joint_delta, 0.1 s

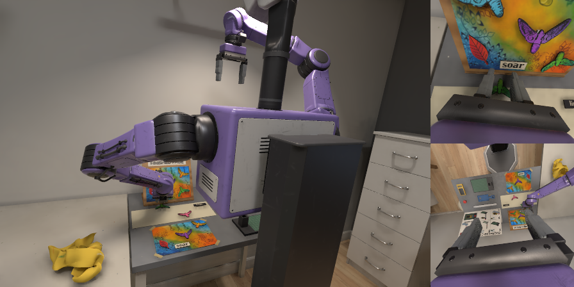R joints 154 19 75 80 94 140 -171, 355 -48 643, 0 0 -100, 0 100 0, 94. L joints 64 39 77 89 -151 -49 -85, 604 151 39, 68 -12 -72, -17 -99 -1, 35. Torso joints 835. Base. Camera -390 379 560, 87 -45 -21, -44 -89 8

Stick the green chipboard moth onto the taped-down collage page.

L482482494467469519516500 B500500500
